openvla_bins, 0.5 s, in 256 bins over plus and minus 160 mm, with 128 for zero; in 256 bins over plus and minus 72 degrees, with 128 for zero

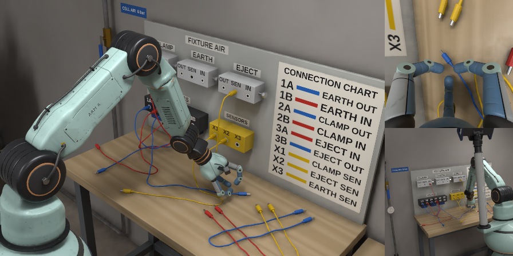R 135 196 1465, 63 66 41, -77 60 22, 21, tips 0 -19 133, 16 9 133, -16 9 132. Base. Camera 880, 0 -89 -46

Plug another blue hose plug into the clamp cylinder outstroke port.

143 146 139 128 129 129 38 128 128 128 128 128 128 128 128 128 128 128 128
